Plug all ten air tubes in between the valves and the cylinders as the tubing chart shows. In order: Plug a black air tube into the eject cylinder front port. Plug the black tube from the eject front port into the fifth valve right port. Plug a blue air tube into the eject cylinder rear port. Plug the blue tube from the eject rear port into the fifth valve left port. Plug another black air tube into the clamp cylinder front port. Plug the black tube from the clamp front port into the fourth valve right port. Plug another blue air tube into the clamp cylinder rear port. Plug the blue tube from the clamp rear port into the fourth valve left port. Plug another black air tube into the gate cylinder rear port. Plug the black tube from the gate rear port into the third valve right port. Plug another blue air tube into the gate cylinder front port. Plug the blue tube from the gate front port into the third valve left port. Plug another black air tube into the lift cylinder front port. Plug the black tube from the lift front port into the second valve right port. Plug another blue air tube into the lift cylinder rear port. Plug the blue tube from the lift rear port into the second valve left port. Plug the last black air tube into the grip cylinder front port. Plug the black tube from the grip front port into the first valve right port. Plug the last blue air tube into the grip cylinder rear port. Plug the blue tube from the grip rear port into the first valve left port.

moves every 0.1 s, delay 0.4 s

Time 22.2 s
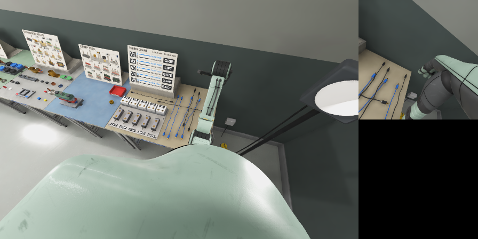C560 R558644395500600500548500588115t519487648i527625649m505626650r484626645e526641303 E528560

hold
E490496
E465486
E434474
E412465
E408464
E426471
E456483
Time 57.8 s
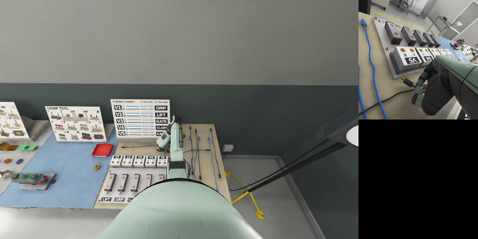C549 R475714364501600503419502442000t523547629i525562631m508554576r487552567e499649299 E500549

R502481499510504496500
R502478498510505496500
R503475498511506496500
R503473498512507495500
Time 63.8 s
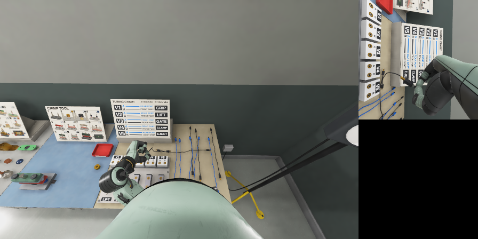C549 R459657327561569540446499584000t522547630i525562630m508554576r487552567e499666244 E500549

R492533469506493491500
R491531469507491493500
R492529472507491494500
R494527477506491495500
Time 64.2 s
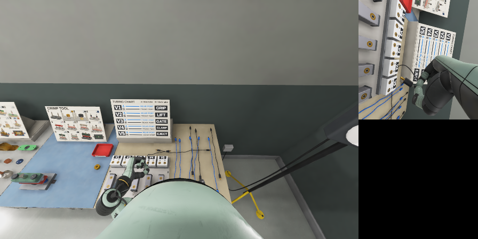C549 R456674314569558543446503584000t522547630i525562630m508554576r487552567e510665239 E500549

R496524485504493497500
R498521492502496498500
R499515496
R499509499
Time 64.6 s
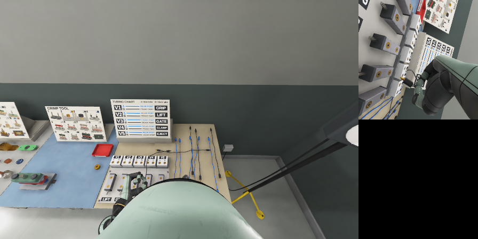C549 R452686302568544558435500576000t522547629i525562630m508554576r487552567e519664241 E500549

hold
hold
hold
R500500501501499499500
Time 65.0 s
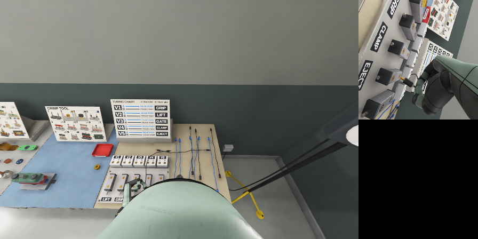C549 R452694298566540564431499572000t522547629i525562631m508554576r487552567e522664243 E500549

R501501502504499496500
R502502502507500494500
R502502503508500493500
R502502503507500493500
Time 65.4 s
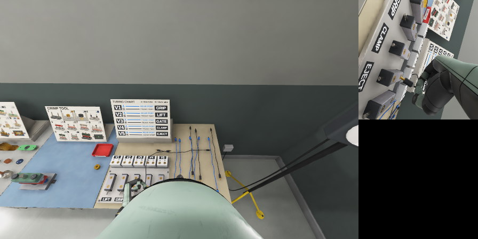C549 R451695299566540564431500572000t522547629i525562631m508554576r487552567e522664243 E500549

R502501502506500495500
R501500501503500497500
R501500500
hold
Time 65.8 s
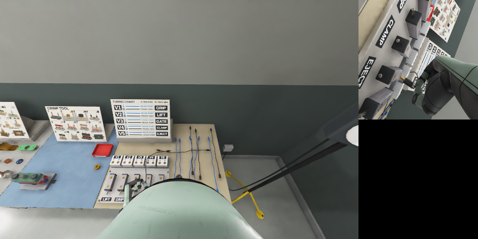C549 R452695300569527567430499572000t522547629i525562631m508554576r487552567e520664244 E500549

hold
R500504500
R501508501
R500509501
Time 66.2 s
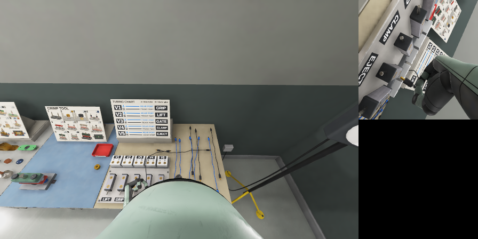C549 R453695300570522568430499572000t522547629i525562631m508554576r487552567e519664244 E500549

R500507500
R500505500
R500505500
R500504500
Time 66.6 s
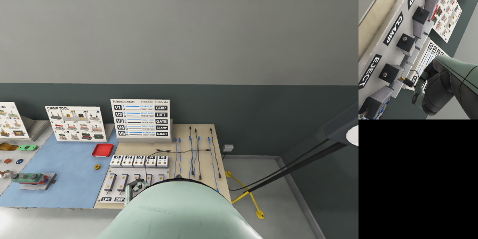C549 R453697301570522568430499572000t522547629i525562631m508554576r487552567e519664244 E500549

R499503500
R498502499
R497502497
R496502496
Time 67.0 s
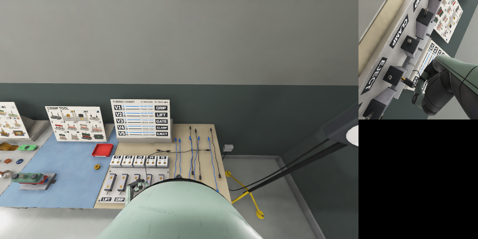C549 R453700301570522568430499572000t522547629i525562631m508554576r487552567e519664244 E500549

R496502496
hold
hold
hold
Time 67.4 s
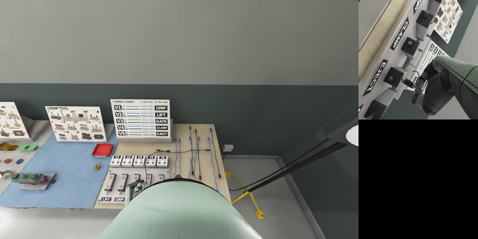C549 R452700300570522568430499572000t522547629i525562631m508554576r487552567e518664244 E500549

R500501500
hold
R500503500
R500506500
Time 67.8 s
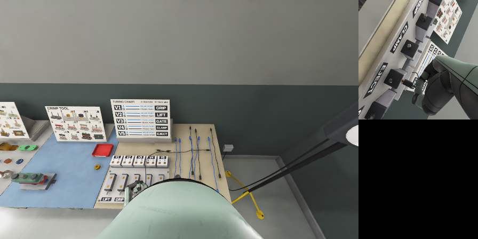C549 R451700299570522568430499572000t522547629i525562631m508554576r487552567e517664244 E500549

R500509500
R501510500
R501509500
hold
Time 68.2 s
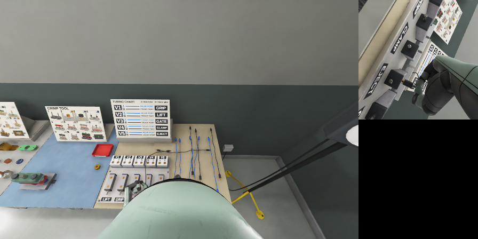C549 R451701299570522568430499572000t522547629i525562631m508554576r487552567e516665244 E500549

R500503500
R500501500
R500500500
R501500500
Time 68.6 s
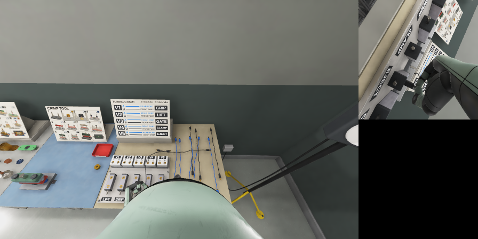C548 R451703299570522568430498572000t522547629i525562631m508554576r487552567e515665244 E500549

R501500500
hold
hold
Rt504522485i505480485
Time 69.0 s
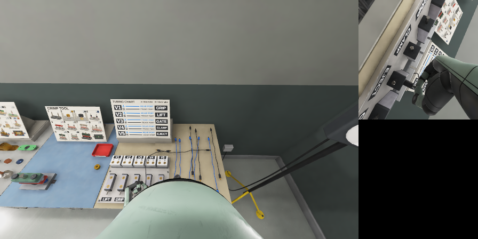C549 R451702299570522568430499572000t522547630i525562631m508554576r487552567e516665244 E500549

Rt502512491i502490492m500498503r500498504
Rt500497497i499507498m500499505r500497509
Rt500487501i498516500m500497510r500499509
Rt499485502i496517501m500498509r500499507
Rt500488502m500500508r500499505
Rt500496499i499504500
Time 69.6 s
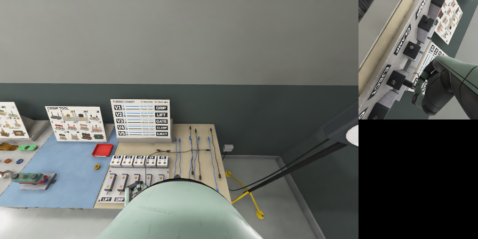C549 R451702299570522568430499572000t523547629i527562630m508553577r487550569e516665244 E500549

hold
Rt500501499i500499500
hold
R499500500
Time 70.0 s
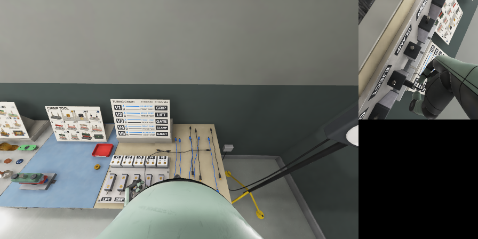C549 R451702299570522568430499572014t522533630i523580631m508551588r487548579e516665244 E500549

R498499498
R496496496
R493492492
R490487489
R489479489500500501500
R489474491499501504500
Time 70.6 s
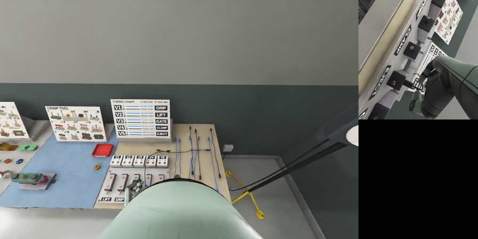C549 R451702298570522568430499572013t522534628i523579631m508552589r487548580e516665244 E500549

R493472493498501507500
R496473496497501510500
R499476499496502514500
R501479501496503516500
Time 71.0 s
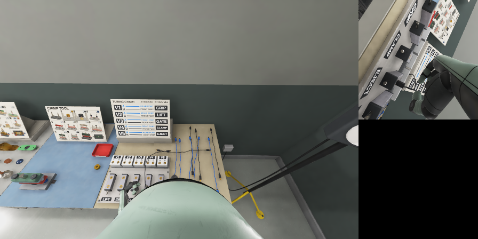C549 R447696294569522568430498571013t522534628i523579631m508552589r487548580e513665244 E500549

R503482504496504516500
R503485508496506515500
R505489513497508514500
R507494518497511513500
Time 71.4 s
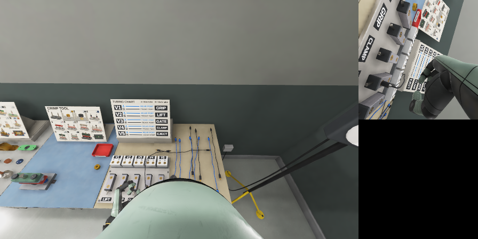C549 R444685292566537566432491573013t522534628i523579631m508552589r487548580e514665245 E500549

R508497521497513512500
R508498523498514511500
R509499524499514511500
R509499524499514511500
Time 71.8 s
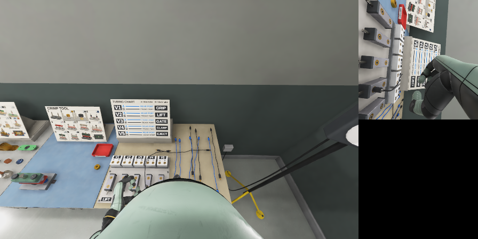C549 R446679295560556557443480580013t522534628i523579631m508552589r487548580e515665244 E500549

R509499524499514511500
R510499525500514511500
R509499525500514511500
R509499525501514511500
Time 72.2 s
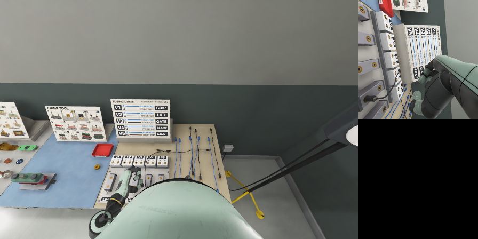C549 R450678305559569541465476590013t522534628i523579631m508552589r487548580e512665241 E500549

R510499526501514511500
R510499527501513511500
R510499527502513511500
R510499528502514511500
